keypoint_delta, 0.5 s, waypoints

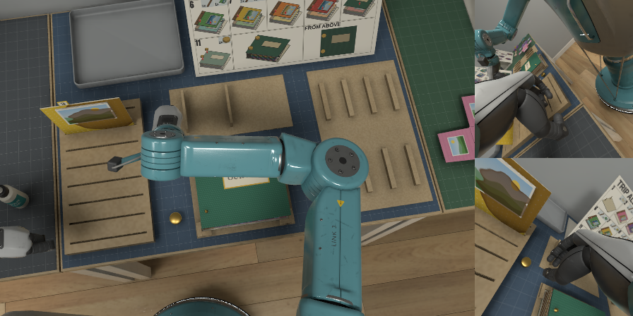R -137 902 318, -4 100 -5, 2 5 100, 14, tips 15 33 124, 21 62 125, 4 62 125. L -386 885 93, 0 100 0, -99 0 -15, 23, tips 16 -20 106, 17 -73 107, 6 -44 74. Base. Camera 979, 0 95 30, 100 0 0

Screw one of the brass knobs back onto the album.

R466517498512502511506499511t500500500i500501500m500500500 L500500500496500499505500501t500500500i500500500m500500500
